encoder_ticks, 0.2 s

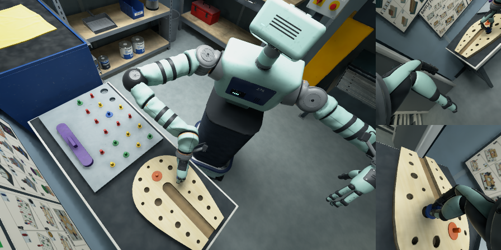R joints 86 64 -84 120 63 -74 102, 528 -142 63, 0 0 -100, 99 16 0, 4, tips 13 30 105, 17 46 106, 3 46 105. L joints 50 79 8 119 131 -118 61, 459 306 322, 0 0 -100, -91 42 0, 81, tips 13 10 103, 18 -89 104, 3 -90 105. Torso joints 154. Base. Camera 743 -134 794, -54 -8 -84, -34 93 13
3026,2775,1095,3412,2760,1202,3210,4,13,30,105,17,46,106,3,46,105,2620,2952,2142,3405,3534,707,2745,81,13,10,103,18,-89,104,3,-90,105,154,0,0,2048

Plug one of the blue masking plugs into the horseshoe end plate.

3027,2770,1095,3409,2760,1199,3212,0,13,40,102,17,39,103,4,44,104,2620,2952,2142,3405,3534,707,2745,81,13,10,103,18,-89,104,3,-90,105,154,0,0,2048
